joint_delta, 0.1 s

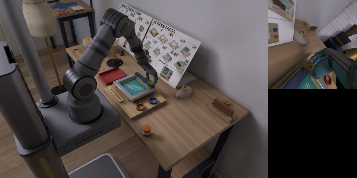R joints -5 39 23 103 123 -66 -40, 470 66 79, 1 0 -100, 20 -98 0, 23, tips 14 20 105, 18 55 105, 3 56 105. Torso joints 530. Base. Camera -99 -613 762, 42 64 -64, 83 -56 0

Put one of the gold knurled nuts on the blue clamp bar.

R489619479283694304674486t500506499i500497499m500499500 B500500500
